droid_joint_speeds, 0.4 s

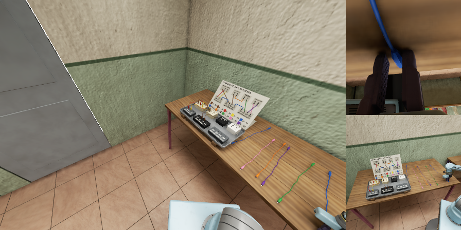R joints 122 86 77 100 139 -117 61, 106 -473 15, -24 24 -94, -71 -71 0, 17. Torso joints 576. Base. Camera 25 190 734, 76 5 -65, 6 -100 0

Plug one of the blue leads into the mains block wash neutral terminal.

[0.00, 0.00, 0.00, 0.01, 0.00, 0.00, 0.00, 1.00, 0.000, 0.000, 0.000, 0.000]
